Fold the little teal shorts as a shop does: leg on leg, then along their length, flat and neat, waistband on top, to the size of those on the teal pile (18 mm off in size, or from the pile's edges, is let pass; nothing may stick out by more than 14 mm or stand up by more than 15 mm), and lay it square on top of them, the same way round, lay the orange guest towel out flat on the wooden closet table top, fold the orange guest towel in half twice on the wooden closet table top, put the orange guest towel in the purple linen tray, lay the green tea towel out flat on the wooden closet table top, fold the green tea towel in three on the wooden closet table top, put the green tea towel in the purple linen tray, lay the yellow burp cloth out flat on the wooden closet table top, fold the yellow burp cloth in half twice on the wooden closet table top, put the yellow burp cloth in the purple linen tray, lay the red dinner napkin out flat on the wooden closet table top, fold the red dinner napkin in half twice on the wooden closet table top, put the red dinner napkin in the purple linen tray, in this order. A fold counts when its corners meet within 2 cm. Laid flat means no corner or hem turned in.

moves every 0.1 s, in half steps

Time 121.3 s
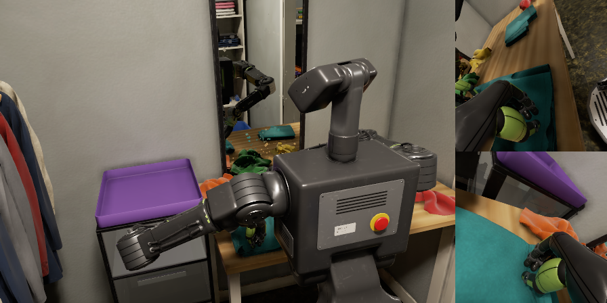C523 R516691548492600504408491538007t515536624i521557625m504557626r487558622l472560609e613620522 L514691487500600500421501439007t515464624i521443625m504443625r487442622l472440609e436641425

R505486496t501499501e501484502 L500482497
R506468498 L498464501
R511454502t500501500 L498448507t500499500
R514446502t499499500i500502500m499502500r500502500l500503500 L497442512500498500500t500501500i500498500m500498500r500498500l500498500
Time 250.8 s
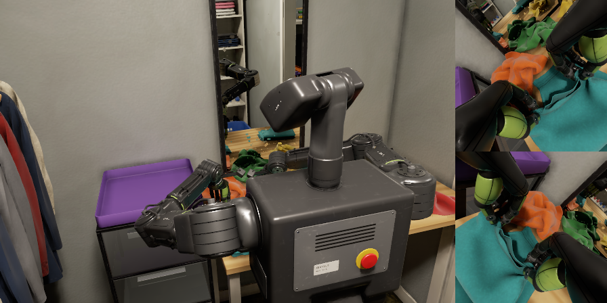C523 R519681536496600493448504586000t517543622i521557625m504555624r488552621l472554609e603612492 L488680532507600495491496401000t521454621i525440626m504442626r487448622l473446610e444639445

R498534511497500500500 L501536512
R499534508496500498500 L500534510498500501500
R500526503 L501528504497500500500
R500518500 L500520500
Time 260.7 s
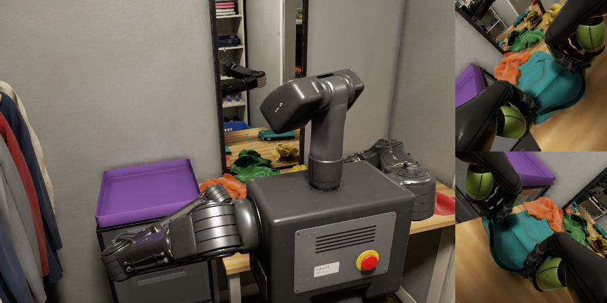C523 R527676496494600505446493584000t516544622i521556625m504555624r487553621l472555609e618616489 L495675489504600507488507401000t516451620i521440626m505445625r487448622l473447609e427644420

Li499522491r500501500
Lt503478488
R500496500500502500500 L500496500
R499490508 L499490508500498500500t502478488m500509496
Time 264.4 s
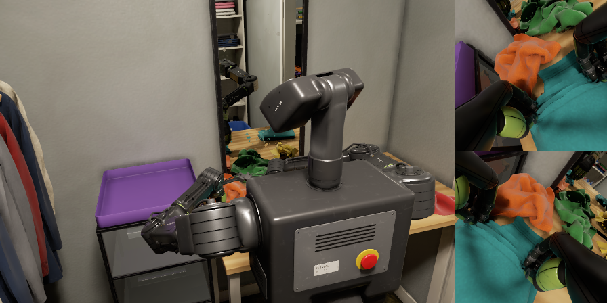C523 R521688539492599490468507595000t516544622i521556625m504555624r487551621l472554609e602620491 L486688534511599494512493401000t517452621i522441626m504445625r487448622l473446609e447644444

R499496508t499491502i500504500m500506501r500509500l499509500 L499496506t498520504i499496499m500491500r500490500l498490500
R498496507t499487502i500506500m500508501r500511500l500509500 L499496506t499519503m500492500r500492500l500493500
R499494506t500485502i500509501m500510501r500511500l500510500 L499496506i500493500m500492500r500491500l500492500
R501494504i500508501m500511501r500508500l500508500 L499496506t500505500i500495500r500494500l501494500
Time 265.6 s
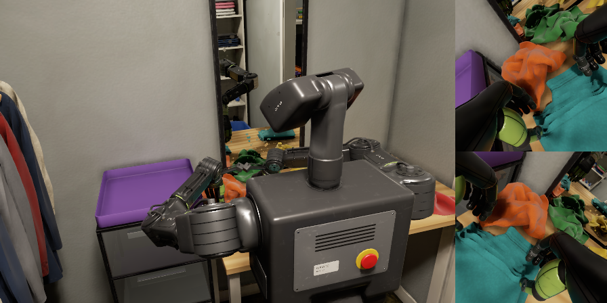C523 R520679541492599490469507595029t515525624i521569626m504569625r487570621l472572609e602615492 L485678536511599495512493401030t515475625i521431625m504431625r487430622l472428609e447640447

R504470492503498500500t500497500i500503500m500503500r500503500l500503500 L504472492503502500500t500503500i500497500m500497500r500497500l500497500
R512482472510498500500 L509482471510506503500
R521490447517496503500t500495500i500505500m500505500r500505500l500505500 L514488445515510504500t500505500i500495500m500495500r500495500l500495500e460514462
R530492419518496504500t500496500 L522492415518510504500t500504500r500496500e449520443
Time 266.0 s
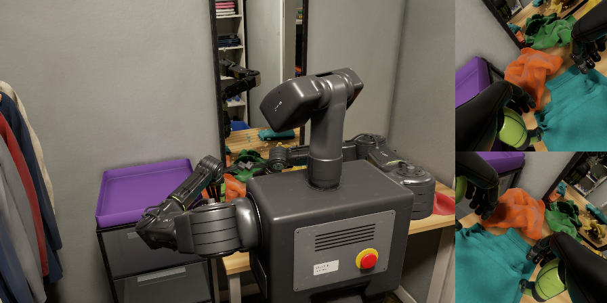C523 R522675536491600497467500594036t515522624i521572626m504573625r487573621l472575609e608613492 L487674531509600501508500400036t515478625i521427625m504427625r487427622l472425609e442641443

R535492405517496503500t500496500i500504500m500504500r500504500l500504500 L526494400517510503500t500504500i500496500m500496500r500496500l500496500
R530494416513496501500e546502489 L524496411512510503500i500498500m500498500
R522500439508498501500e527502493 L516498437507506502500
R510500470 L508500470503502500500
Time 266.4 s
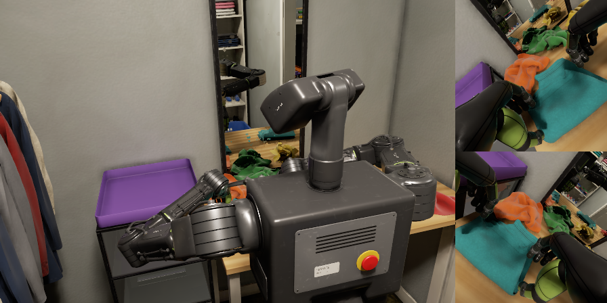C523 R528673520489599507465489593043t515518624i521576626m504577625r487577621l472579609e618614489 L491673513507599511502511401043t515482625i521424625m504424625r487423622l472421609e434644431

hold
L500498500
hold
R500502497m500499500r500499500l500499500 L502500496
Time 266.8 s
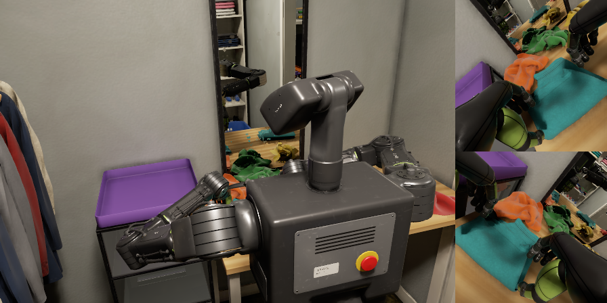C523 R529674519490599507465490593044t515518624i521576626m504577625r487577621l472579609e618614489 L491674512507599511502511401043t515482625i521424625m504424625r487423622l472421609e434645430

R501510494502500499500 L505510496501500502500
R500522493504502499500t500501500i500499500m500498500l500498500 L506522495504498502500t500499500i500501500m500501500r500501500l500501500
R500534493506504501500m500499500r500499500 L508532494506496501500
R499542496506506501500i500498500r500498500l500498500 L508538494506494501500t501498500m501500500r500502500l500502500
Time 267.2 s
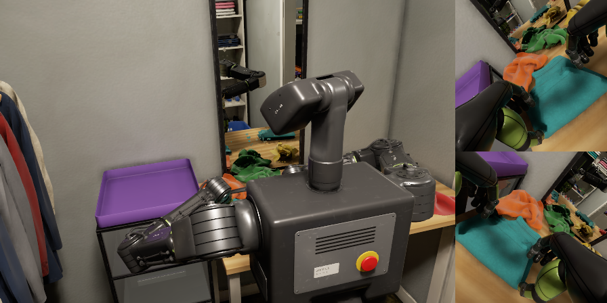C523 R528678518490599510466487593042t515518624i521576626m504575625r487576621l472577609e617617489 L492678512506599513503513401042t515482625i521424625m504424625r487424622l472422609e435648429

R499540496506508501500t501506499i500496499m500499499 L509540496507492502500t501493499i500503500m500501500
R499536496506506501500t500501500i500499500m499500500 L508536497507494502500t500498500i500501500m500500501r500502500l500502500
R502530496506504501500t500506499i500497499m500498500 L505530496504496502500t500494499i500503500m500502500
R502524496504504499500t500499500i499500500m500501500r500496500l500496500 L503524498503496500500t500502500i500501500
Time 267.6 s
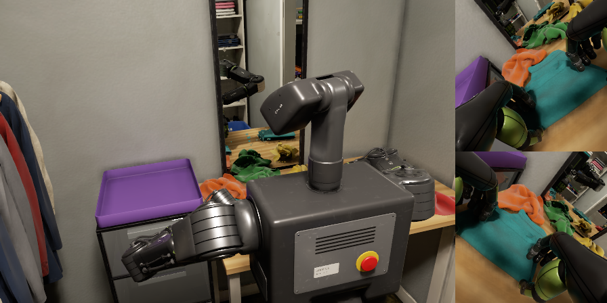C523 R528687518490599514470484594037t515521624i521573625m504574625r487574621l472576609e616624488 L493686511504598517507517402037t515477624i521427625m504425626r487426622l472424609e437653427

R500520497503502500500t500505500i500497500m500499500r500495500l500495500e492508499 L503522498e505504494
R500520497t500497501i500501501r500501500l500501500 L500520497i500499500
R502516499r500503500l500503500 L499516498
R502514499 L500512497
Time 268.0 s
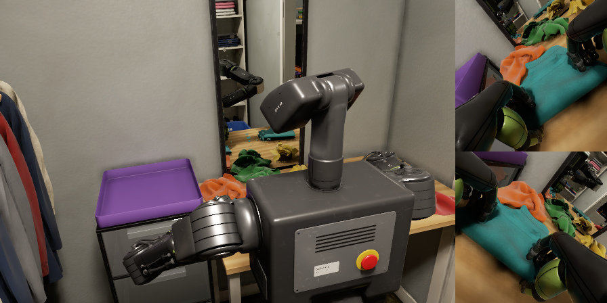C523 R528691518490598515471482594036t515522624i521572626m504574625r487573621l472575609e614626488 L493691511504598518508517402037t515479624i521427625m504426625r487426622l472424609e438654425

Ri500501500 L500504497
hold
Lt500502501
Rt500499500i500500499m500499500r500498500l500499500 L500504500t500500501i500501500r500505500l500505500
R502508499r500499500 Lt500495500i500503500m500501500
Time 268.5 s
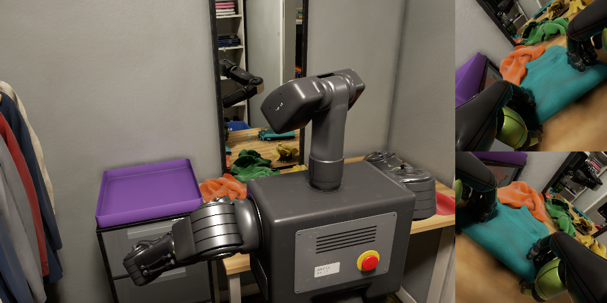C523 R528691518490598515471483594036t515522624i521573625m504573625r487574621l472576609e614626488 L494691511504598518508518402037t515479624i521427625m504426625r487427622l472425609e438654425

Rm500501500r500494500l500494500 Lt501488498i500507499m500504499r500505500l500505500
R502508499t500505500i500497500m501500500 L500508500t502478494i499511498m500507499l500503500
Rt501510499i500494500m500498500 Lt502480494i499512497m500507498r500503500l500503500
R501508502t501516497i500492499m500496499 L500502500t502476490i499516496m500509498r500503500l500503500
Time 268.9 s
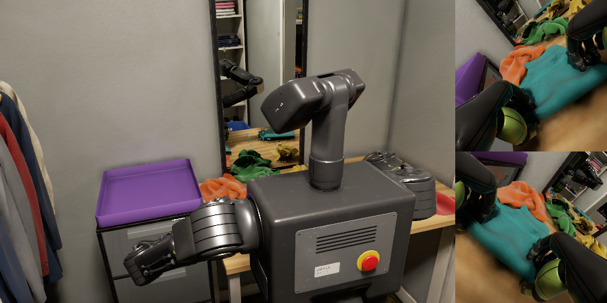C523 R528691518490598515471483594033t515524624i521571625m504573625r487568621l472570609e614626488 L494691512504598518508518402015t517462621i520434624m504431624r487432622l472431609e438654425

R500506503t501516496i500492498m500496499r500499500l500499500 L500502500t502480492i500515496m500509498r500503500l500503500
R500502500t501511497i499492498m500496499r500498500l500497500 L498502501i500514496m500508498r500503500l500503500
R503502500m500496500r500497500 L498502501t501486494i500514496m500508499r500504500l500504500
R502502503t500505499i499494499 L498502501r500504500l500504500
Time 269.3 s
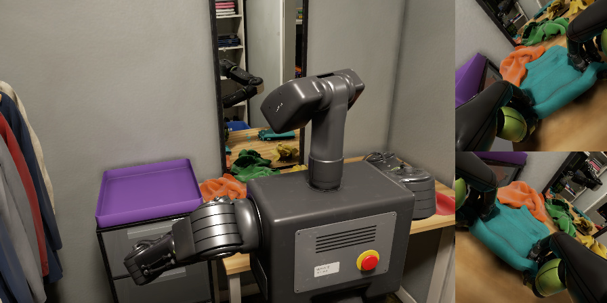C523 R528692519489598515471482594015t516537621i521566624m504568624r487566621l472568609e614626488 L493691512504598518508518402003t518454619i521437624m504436624r487436622l472435609e438654426

R501502504t500505499i500494499m500497500r500497500l500498500 L498502504t500485493i500516495m500508498r500504500l500504500
R499500506t500506499i500494500l500498500 L498504504t500484492m500508497r500504500l500503500
R499502506i500494499r500498500l500498500 L500504503t501483492i499517494l500503500
R501502504t500507498i500493499m500497500r500498500l500498500 L500504503m501507498r500503500
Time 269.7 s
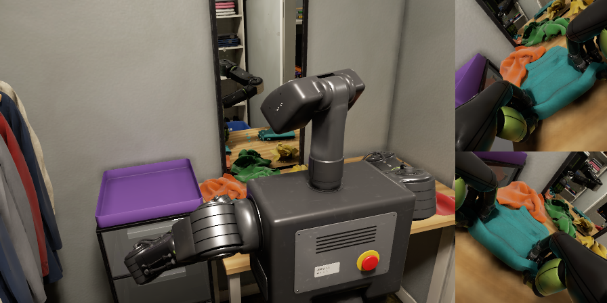C523 R528691520490598515471482594013t516537622i521564624m504566624r487563621l472566609e614626488 L493691513504598518508518402001t519454619i521438625m504439624r487440622l472439609e439654426

Rt500508498r500497500l500497500 L498504504t500482491i499518494m501507498
R501502502i500493499m500497500 Lm501508498l500501500
R501502502i500493498m500496499 L498504501t501481490i499519493r500502500l500501500
Rt500509497i500492498r500499500l500499500 Lm500508497l500502500
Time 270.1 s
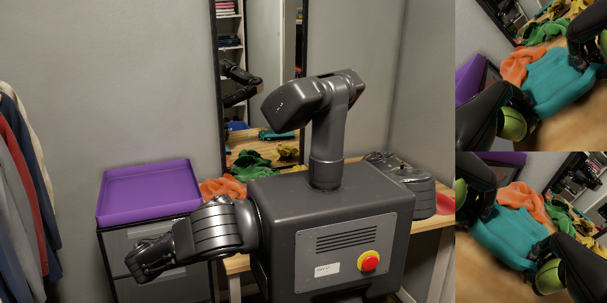C523 R527691520489598515471482594010t516538622i521562625m504564625r487561621l472563609e614626488 L493691514504598518508518402000t519455620i521438625m505440624r487442622l472441609e439654427

Rm500496499r500498500l500498500 L500504500t500480490i499519493
hold
Ri499492498 Lr500502499
Lt501479490i499520493m500508497l500501500
Rm500497499
Rt500508498 Li499520492
Lt500478489i499521492m501509497r500502500l500501500
Rt500509497r500499500l500499500 Lm501509496
Ri500491498m500497499 Ll500501500
Li497522491r500502500
Lm500509496
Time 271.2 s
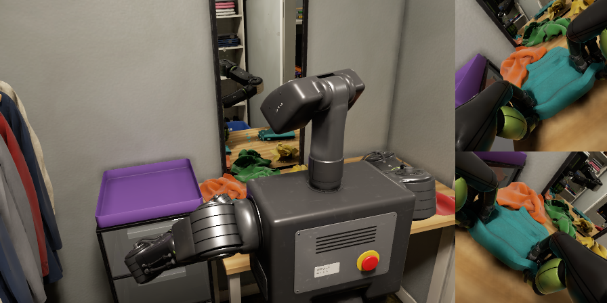C523 R527691520489598515471482594008t516539622i521562625m504563625r487558621l472560609e614626488 L493691514504598518508518402000t520454621i523438626m505441625r487445622l473444609e439653427

R503502500t500509497m500496499r500499500 L500504500
R503498500 L500498500
R504490502496500498500l500499500 L501490502
R504478502t500510497i499491497 L500478503496500501500t500477488m500509496
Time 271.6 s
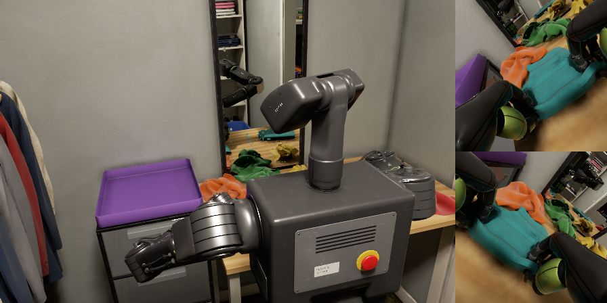C523 R528690521490599514471484594007t516540622i521561625m504561625r487557621l472559609e614625488 L493689515504598517508517402000t520454621i522438626m504441625r487446622l473444609e439653427

R502466503 L499466506l500501500
R501460504497500500500m501497499r500499500 L499460506497500500500
R498458507496500498500t501510497i500490497m501496499l500499500e498468507 L499458506497500500500m501510496r501501499
R497454510e496466508 L498454507497500500500
